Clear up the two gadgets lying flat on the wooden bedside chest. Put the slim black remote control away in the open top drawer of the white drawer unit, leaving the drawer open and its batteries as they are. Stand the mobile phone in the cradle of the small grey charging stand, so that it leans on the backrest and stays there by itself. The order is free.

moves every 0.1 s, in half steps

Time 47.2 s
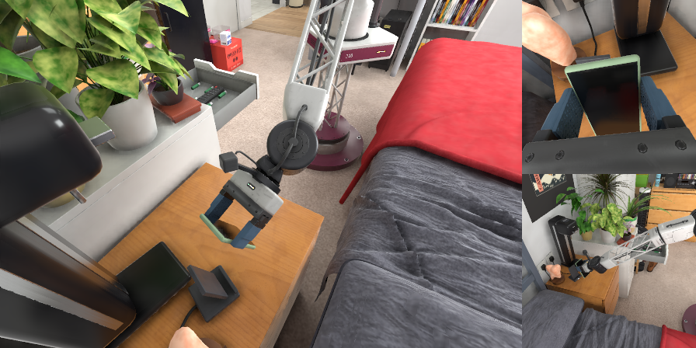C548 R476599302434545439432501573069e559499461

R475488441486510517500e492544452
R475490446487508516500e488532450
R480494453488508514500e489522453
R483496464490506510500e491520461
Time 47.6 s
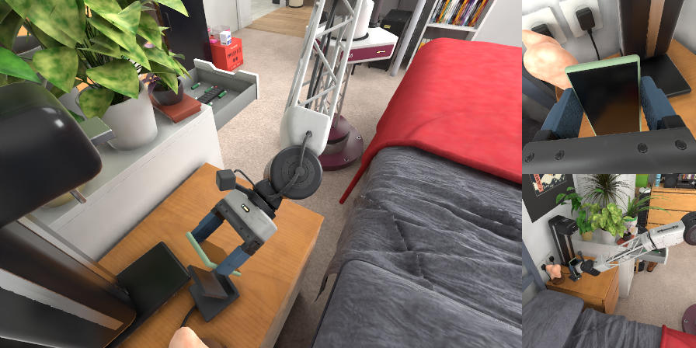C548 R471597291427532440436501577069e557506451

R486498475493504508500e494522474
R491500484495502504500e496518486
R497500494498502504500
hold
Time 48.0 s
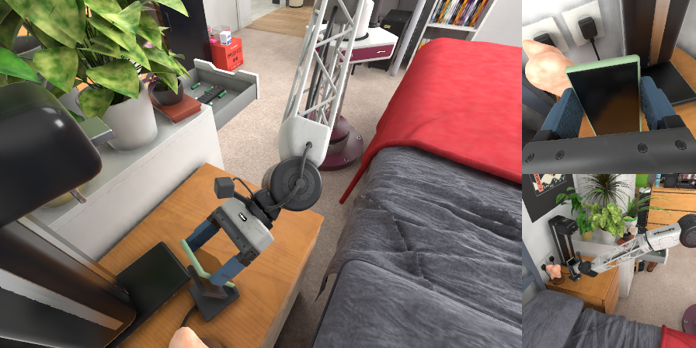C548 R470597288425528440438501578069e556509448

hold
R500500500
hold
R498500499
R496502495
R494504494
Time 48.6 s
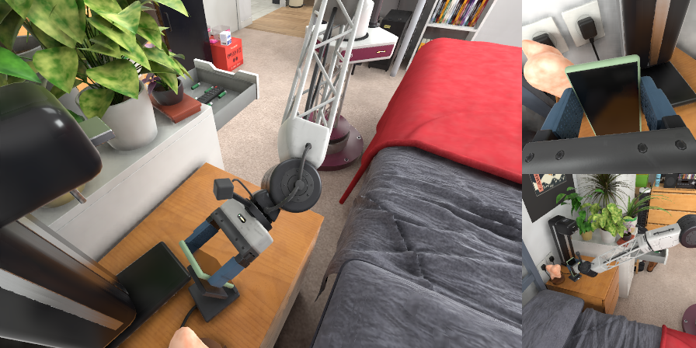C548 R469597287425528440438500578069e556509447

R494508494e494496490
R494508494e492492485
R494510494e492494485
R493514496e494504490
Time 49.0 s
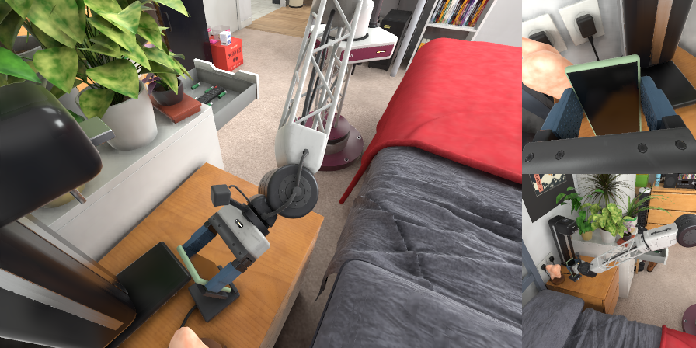C548 R468600286425528440438500578069e554509445

R495514497e497510494
R498516499e497512496
R502516501
R504516502
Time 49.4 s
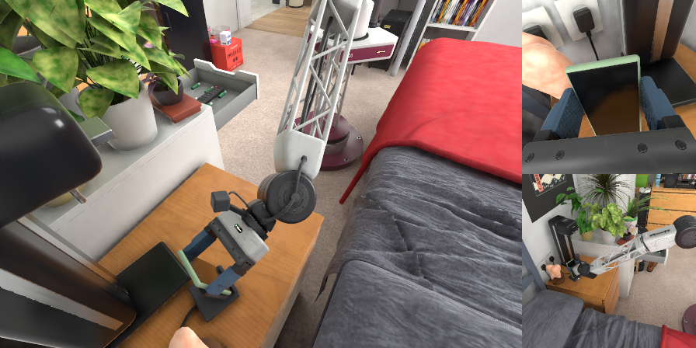C548 R468603286425528440438500578069e554511444

R504516502
R502514501
R501512503
R501508503501500498500
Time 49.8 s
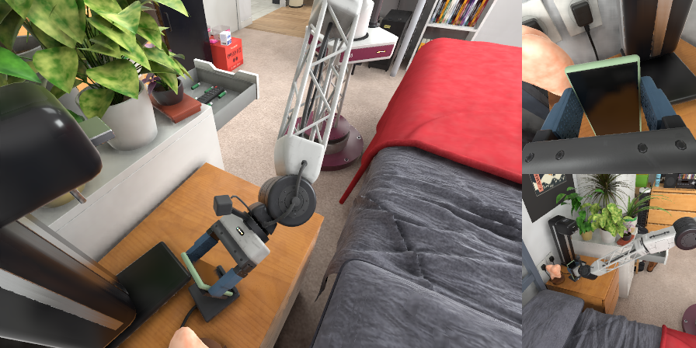C548 R468606287425528440438500578069e554513444

R501506503
hold
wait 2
R500500500
R500502500
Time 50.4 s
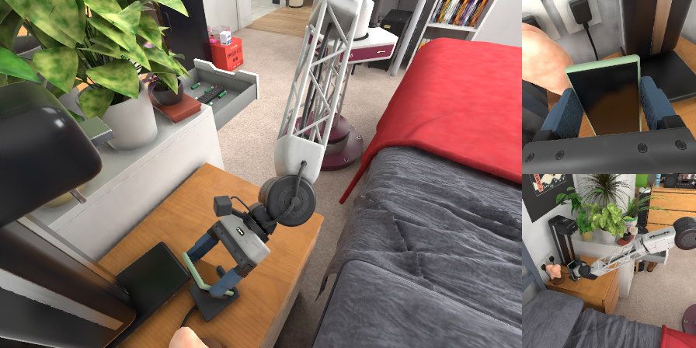C548 R468606287425529440438501578069e554513443

hold
hold
hold
R500500500500500500524
hold
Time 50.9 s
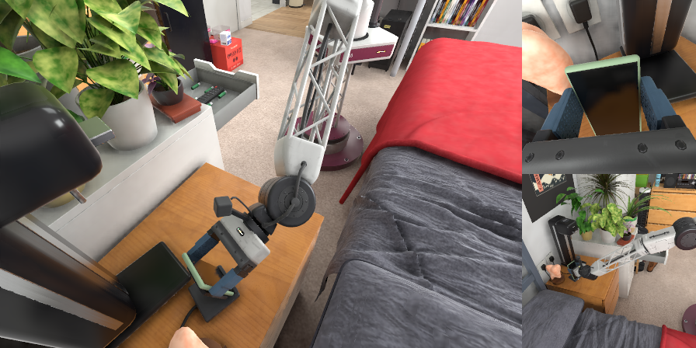C548 R468607287425529440438501578069e554513443

hold
hold
hold
hold
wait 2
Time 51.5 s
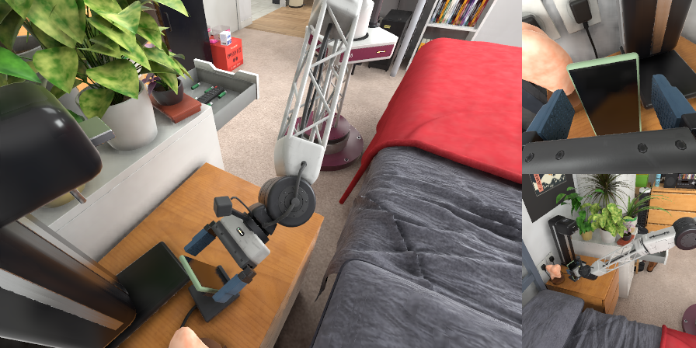C548 R468607287425529440438501578093e554513443

R506498506
R514494512
R522488519
R528482524
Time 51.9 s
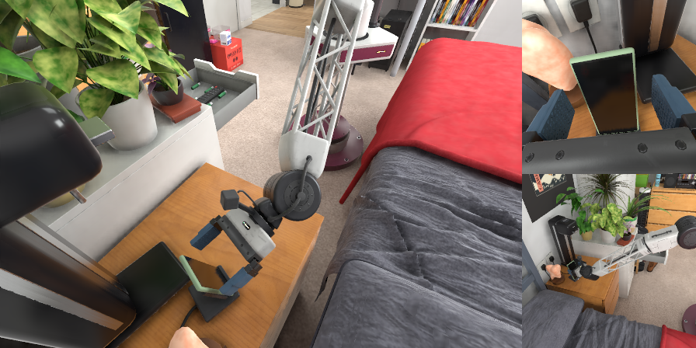C548 R471605290425529440438501578093e555511445

R536470531
R545464535
R545458534
R545456531
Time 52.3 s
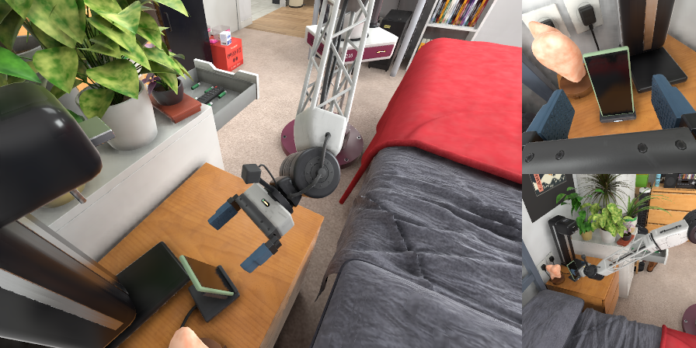C548 R480597297425529440438501578093e560501452

R543452530
R541448529
R538446527
R533444527
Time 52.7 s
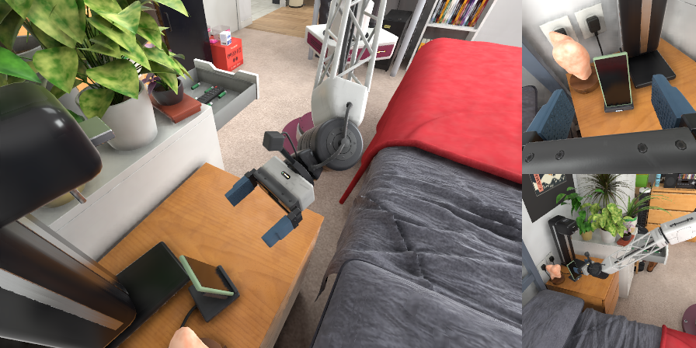C548 R489586303425529440438501578093e566491459

R531444526
R528444524
R525440520e517444527
R524438520
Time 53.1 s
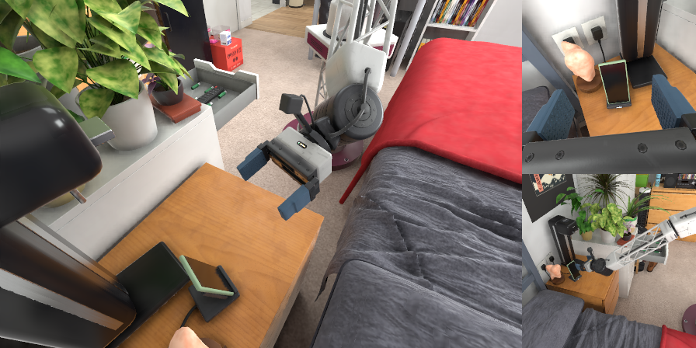C548 R495574308425529440438501578093e570480466

R519442515
R517454511
R511466508
R507476508
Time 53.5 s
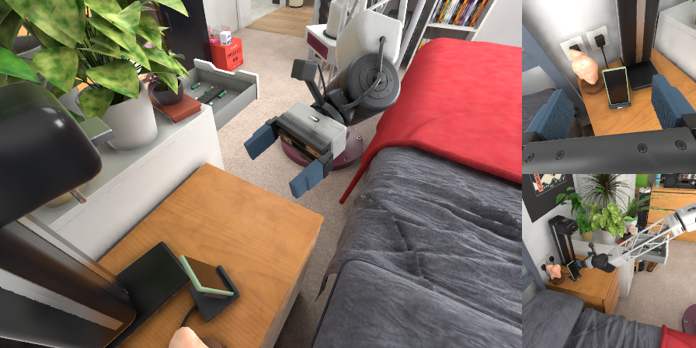C548 R498565310425529440438501578093e572472470

R502488505
hold
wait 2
R500498500
hold
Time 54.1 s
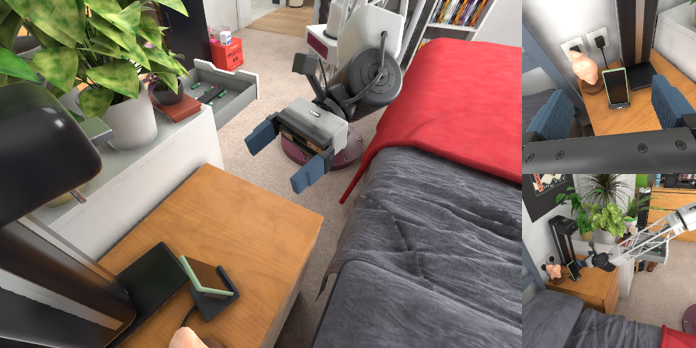C548 R498564311425529440438501578093e573471471

hold
hold
hold
hold
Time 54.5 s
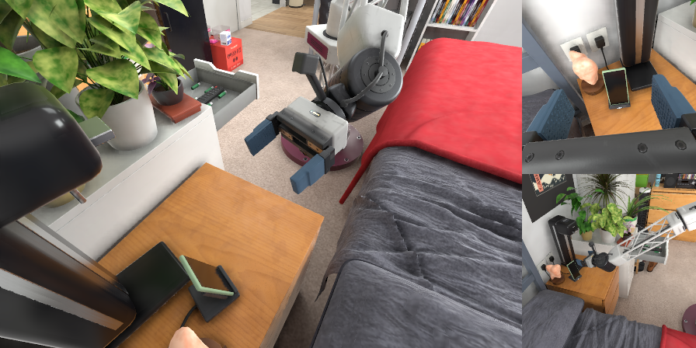C548 R498564311425529440438501578093e573471471

hold
hold
hold
hold
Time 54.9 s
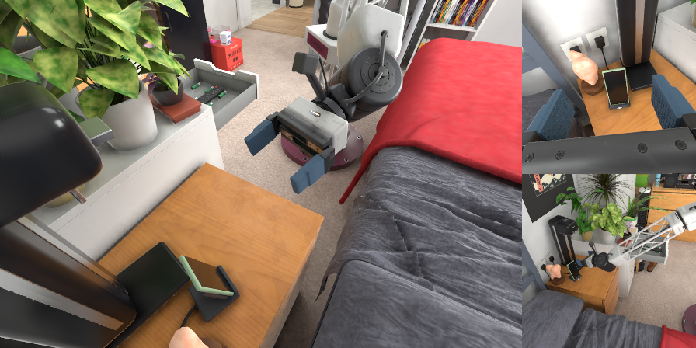C548 R498564311425529440438501578093e573471471

done
